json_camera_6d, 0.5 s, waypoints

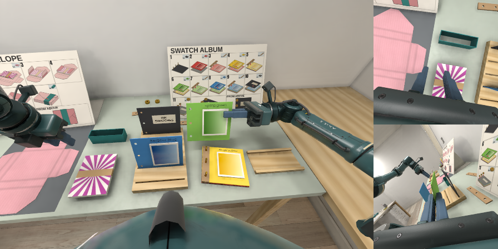R 132 -36 516, -100 4 -1, -3 -40 92, 5. L -362 50 456, -3 45 89, 100 -2 4, 34. Base. Head -5 45. Camera 490, 0 -71 -71
{"right": {"position": [0.132, -0.036, 0.516], "rotation": [-0.028, -0.915, -0.402, -0.027, -0.402, 0.915], "gripper": 0.005}, "left": {"position": [-0.362, 0.050, 0.456], "rotation": [-0.033, -0.891, 0.452, 0.999, -0.016, 0.041], "gripper": 0.034}, "base": [0.000, 0.000, 0.000], "head": [-0.085, 0.786]}

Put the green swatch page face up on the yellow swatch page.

{"right": {"position": [0.164, 0.020, 0.506], "rotation": [0.005, -0.954, 0.300, 0.139, 0.298, 0.945], "gripper": 0.000}, "left": {"position": [-0.362, 0.050, 0.456], "rotation": [-0.033, -0.891, 0.452, 0.999, -0.016, 0.042], "gripper": 0.034}, "base": [0.000, 0.000, 0.000], "head": [-0.084, 0.786]}
